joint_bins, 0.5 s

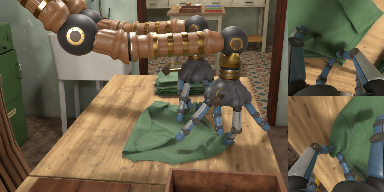R joints 3 38 -10 53 5 -94 -104, 794 -227 18, -4 -2 -100, -32 95 0, 13, tips 0 -22 177, 143 0 160, 1 11 178, -141 0 162. L joints -17 32 -4 64 2 -95 -10, 733 16 17, 0 0 -100, -86 51 0, 9, tips 0 15 176, 122 0 174, 0 -14 176, -131 0 169. Torso joints 485. Camera 610 -1205 500, -5 94 -34, 100 4 -3

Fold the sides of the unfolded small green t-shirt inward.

128 128 128 128 128 128 128 22 128 130 128 129 128 127 127 132 128 126 128 127 128 128 128 128 128 128 128 0 128 122 125 131 128 126 128 137 123 127 128 127 128
